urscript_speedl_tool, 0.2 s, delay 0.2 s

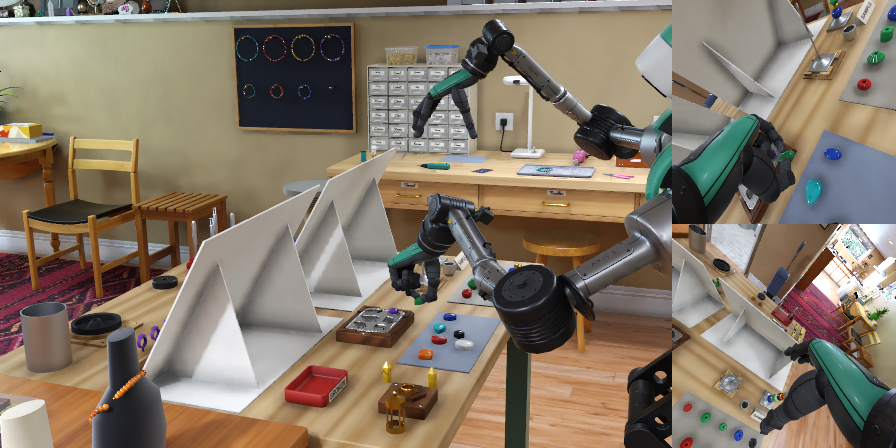R 221 257 1778, 0 100 0, -94 0 34, 96, tips 15 -12 123, 21 106 124, 4 106 125, -13 107 122, -28 104 102. L 140 538 1517, 0 100 -2, 59 -2 -81, 2, tips 18 -34 107, 19 -57 108, 7 -44 65, -10 -42 58, -22 -41 52. Base. Camera 583, -1 24 97, 100 3 0

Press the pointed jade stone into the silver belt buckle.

speedl(in_tool([0.000, 0.000, 0.000, 0.00, 0.00, 0.00]), a=5) # right
rq_move(0) # right
set_thumb([0.000, 0.000, 0.000]) # right
set_index([0.000, 0.000, 0.000]) # right
set_middle([0.000, 0.000, 0.000]) # right
set_ring([0.000, 0.000, 0.000]) # right
set_little([0.000, 0.000, 0.000]) # right
speedl(in_tool([-0.120, -0.078, 0.011, 0.03, -0.03, 0.66]), a=5) # left
rq_move(255) # left
set_thumb([0.000, -0.005, 0.000]) # left
set_index([0.000, 0.005, 0.000]) # left
set_middle([0.000, 0.000, 0.000]) # left
set_ring([0.000, 0.000, 0.000]) # left
set_little([0.000, 0.000, 0.000]) # left
set_base([0.000, 0.000, 0.00])
